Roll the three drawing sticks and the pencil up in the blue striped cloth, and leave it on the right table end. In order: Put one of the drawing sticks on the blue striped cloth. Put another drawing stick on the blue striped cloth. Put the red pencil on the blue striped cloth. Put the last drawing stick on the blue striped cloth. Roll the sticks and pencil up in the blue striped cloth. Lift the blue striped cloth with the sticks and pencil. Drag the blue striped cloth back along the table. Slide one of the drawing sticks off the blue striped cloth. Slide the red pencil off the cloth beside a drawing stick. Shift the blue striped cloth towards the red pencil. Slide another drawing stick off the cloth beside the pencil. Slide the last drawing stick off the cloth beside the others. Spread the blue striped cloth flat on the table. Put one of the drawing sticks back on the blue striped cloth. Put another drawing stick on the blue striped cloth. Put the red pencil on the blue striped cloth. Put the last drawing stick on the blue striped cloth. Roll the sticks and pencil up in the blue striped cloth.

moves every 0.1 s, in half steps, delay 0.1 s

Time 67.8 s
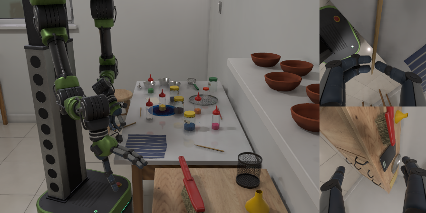C522 R472641471563566459562425475126t500425646i512574647m488574647e409613563 L445679626515598485567479429005t500512629i512489630m488490631e421630734

Lt500499500i500500501m500501500
Lt500498498i500501499m500501499
Lt500497497i500502498m500502498
hold
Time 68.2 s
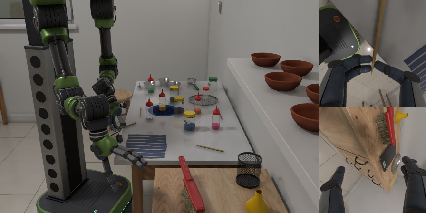C522 R472641471563566459562425475126t500425646i512574647m488574647e409613563 L445679626515598485567479429003t500511630i512491631m488491631e421630734

Lt500496498i500504498m500503498
hold
hold
L498496501
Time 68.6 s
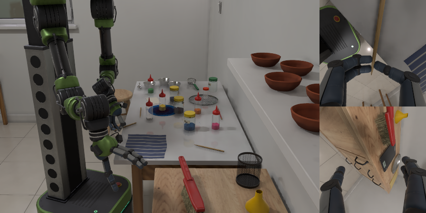C522 R472641471563566459562425475126t500425646i512574647m488574647e409613563 L445679626515598485567479429002t500510629i512491630m488491630e421630734

L498492501
L500486500
L500482500
L500480503
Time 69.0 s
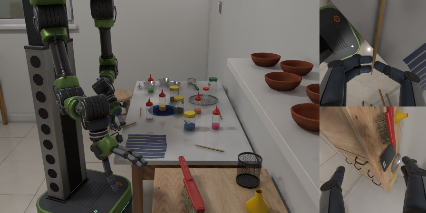C522 R472641471563566459562425475126t500425646i512574647m488574647e409613563 L445678626515598485567479429002t500510629i512491630m488491630e421630734

L498478504
L498478504
L498480501
L500484503
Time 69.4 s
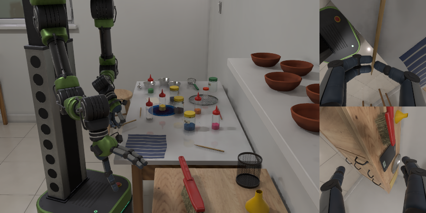C522 R472641471563566459562425475126t500425646i512574647m488574647e409613563 L445674626515598485567479429002t500510629i512491630m488491630e421631733

L500488503
L500492503
hold
hold
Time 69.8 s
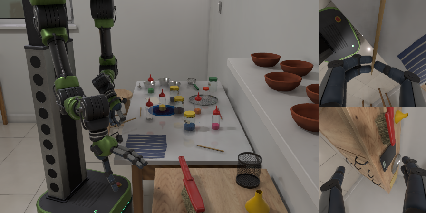C522 R472641471563566459562425475126t500425646i512574647m488574647e409613563 L445672626514598485567479429002t500510629i512491630m488491630e421631733

hold
L500498497
L502498493500498500500
L505498488501496502500
L509498485501494502500
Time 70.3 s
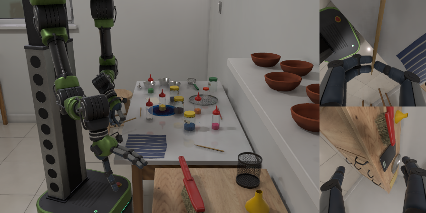C522 R472641471563566459562425475126t500425646i512574647m488574647e409613563 L446672626515598485567479429002t500510629i512491630m488491630e421631732

L509496480501492502500
L513496474501490502500
L516494466501488502500
L518494462503486503500
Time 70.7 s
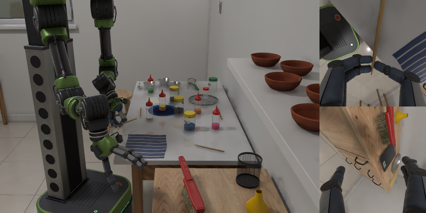C522 R472641471563566459562425475126t500425646i512574647m488574647e409613563 L447671622514598486571480432002t500510629i512491630m488491630e421631727

L520492455501486504500
L522494451501484504500
L524494447503482503500
L525494446504482505500
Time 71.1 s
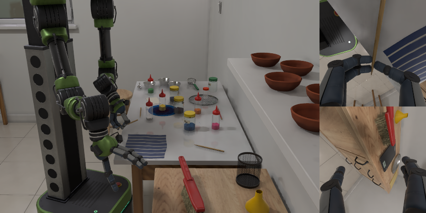C522 R472641471563566459562425475126t500425646i512574647m488574647e409613563 L451671614513599489577483438002t500510629i512491630m488491630e422632717

L526494443504482505500
L526496443504482505500
L527496444503480503500
L527494447501480504500
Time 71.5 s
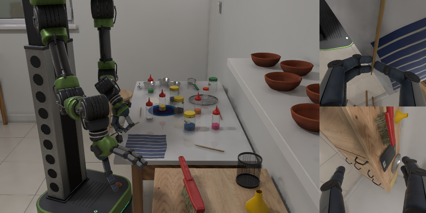C522 R472641471563566459562425475126t500425646i512574647m488574647e409613563 L456670604511599493584487447002t500510629i512491630m488491630e423631703

L526494450501480504500
L524496454501480504500
L524498460501478504500
L522498464501476504500
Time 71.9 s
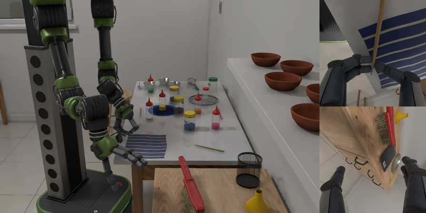C522 R472641471563566459562425475126t500425646i512574647m488574647e409613563 L460670595509599495590490457002t500510629i512491630m488491630e426628690

L523498465502476506500
L522498467502476506500
L522498467502476506500
L521498465501476504500
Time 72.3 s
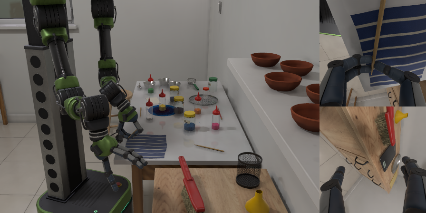C522 R472641471563566459562425475126t500425646i512574647m488574647e409613563 L464670589506600498595494471002t500510629i512491630m488491630e428624680

L521498465501476504500
L519500466501478504500
L517502470499480506500
L517504473501482504500
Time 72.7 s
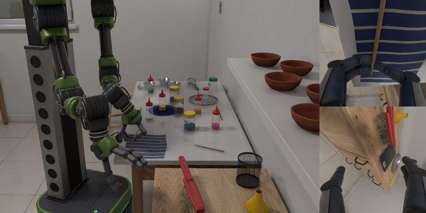C522 R472641471563566459562425475126t500425646i512574647m488574647e409613563 L468670582503600499599497485002t500510629i512491630m488491630e431619670

L515506477500486503500
L514506483500490503500
L511508486498494501500
L510508490500496500500
